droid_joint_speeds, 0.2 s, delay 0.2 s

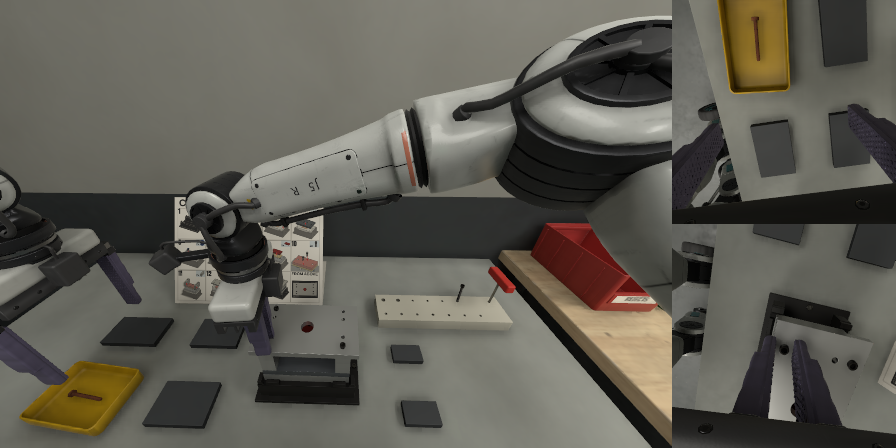R joints 121 -12 -114 79 -52 70 164, 388 119 157, 0 0 -100, 100 5 0, 17. L joints 103 77 -90 109 -83 101 -60, 395 397 177, 0 0 -100, 100 -4 0, 128. Torso joints 393. Base. Camera 160 -1 526, 86 -1 -51, -1 -100 0

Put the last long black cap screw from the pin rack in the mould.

[0.16, 0.12, 0.16, -0.05, 0.10, 0.25, -0.17, 0.81, 0.00, 0.00, 0.00, 0.00, 0.00, 0.00, 0.00, 0.00, 0.000, 0.000, 0.000, 0.00]
